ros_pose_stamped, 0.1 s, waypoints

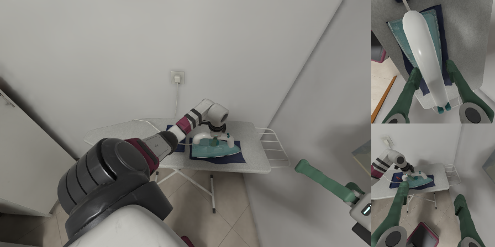R 412 -41 1276, 61 57 -55, 48 -82 -31, 100. L 528 317 991, 18 11 -98, 70 68 21, 56. Camera 105 62 1566, 47 53 -70, 75 -66 0
right_pose: {position: {x: 0.4121, y: -0.0413, z: 1.2759}, orientation: {x: -0.866, y: -0.159, z: -0.401, w: 0.253}}
right_gripper: {position: 0.1000}
left_pose: {position: {x: 0.5275, y: 0.3174, z: 0.9905}, orientation: {x: 0.389, y: 0.915, z: 0.086, w: 0.063}}
left_gripper: {position: 0.0557}

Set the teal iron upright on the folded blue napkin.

right_pose: {position: {x: 0.4120, y: -0.0414, z: 1.2757}, orientation: {x: -0.868, y: -0.156, z: -0.397, w: 0.253}}
left_pose: {position: {x: 0.5226, y: 0.3130, z: 1.0213}, orientation: {x: 0.382, y: 0.918, z: 0.086, w: 0.063}}
